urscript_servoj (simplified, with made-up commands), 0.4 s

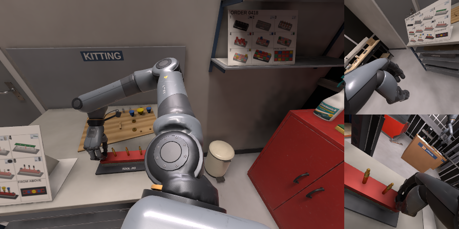R joints 82 96 -96 103 141 -69 -95, 455 -361 931, 0 -1 -100, -18 98 -1, 18, tips 16 31 123, 25 66 124, 6 64 124, -13 40 62. L joints 76 126 -61 142 105 -51 25, 450 300 1129, 0 0 -100, -96 29 0, 32, tips 17 -22 124, 26 -71 124, 6 -71 124, -13 -40 67. Torso joints 645. Base. Head -77 36. Camera 70 -86 1415, 18 -78 -59, -98 -22 0
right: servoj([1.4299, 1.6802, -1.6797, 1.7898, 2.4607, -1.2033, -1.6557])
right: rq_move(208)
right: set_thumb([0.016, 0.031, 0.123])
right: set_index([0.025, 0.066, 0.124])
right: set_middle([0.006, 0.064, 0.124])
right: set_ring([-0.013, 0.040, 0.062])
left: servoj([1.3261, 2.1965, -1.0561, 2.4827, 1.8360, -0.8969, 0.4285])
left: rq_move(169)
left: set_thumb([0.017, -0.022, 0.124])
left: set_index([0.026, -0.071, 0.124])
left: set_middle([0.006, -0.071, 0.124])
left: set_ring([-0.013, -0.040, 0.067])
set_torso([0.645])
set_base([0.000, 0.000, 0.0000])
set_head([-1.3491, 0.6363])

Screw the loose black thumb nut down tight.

right: servoj([1.3769, 1.9392, -1.6917, 2.1302, 2.2156, -0.6593, -0.8683])
right: rq_move(247)
right: set_thumb([0.020, 0.045, 0.119])
right: set_index([0.024, 0.058, 0.122])
right: set_middle([0.006, 0.058, 0.122])
right: set_ring([-0.013, 0.041, 0.057])
left: servoj([1.3256, 2.1969, -1.0571, 2.4809, 1.8365, -0.8967, 0.4257])
left: rq_move(170)
left: set_ring([-0.013, -0.040, 0.066])
set_base([0.000, 0.000, 0.0003])
